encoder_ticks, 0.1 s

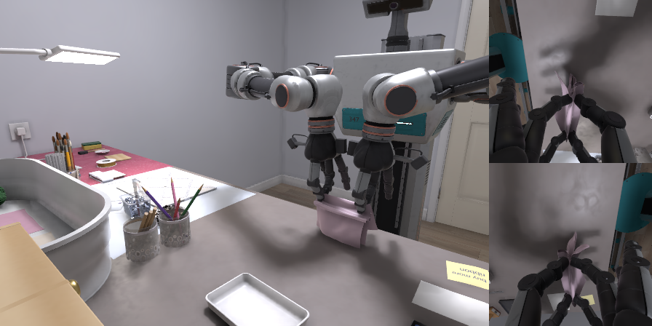R joints 92 14 -95 82 -86 81 68, 528 18 108, -1 9 -100, -100 0 1, 0, tips 0 -11 145, 23 87 141, 0 5 146, -23 81 144. L joints 105 31 -114 95 -75 69 59, 528 116 108, -1 -8 -100, 100 0 -1, 0, tips 0 14 145, 23 -88 140, 0 -3 146, -23 -87 141. Torso joints 599. Base. Camera 1150 335 373, -71 -65 -27, -67 74 -1
3090,2207,963,2986,1074,2967,2825,0,0,-11,145,23,87,141,0,5,146,-23,81,144,3240,2397,746,3125,1192,2831,2715,0,0,14,145,23,-88,140,0,-3,146,-23,-87,141,599,0,0,2048

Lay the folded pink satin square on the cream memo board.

3105,2224,972,3049,1084,2981,2871,0,0,17,128,23,88,140,0,-32,118,-23,79,145,3262,2409,753,3181,1197,2842,2758,0,0,-14,130,23,-87,140,0,34,118,-23,-84,143,599,0,0,2048
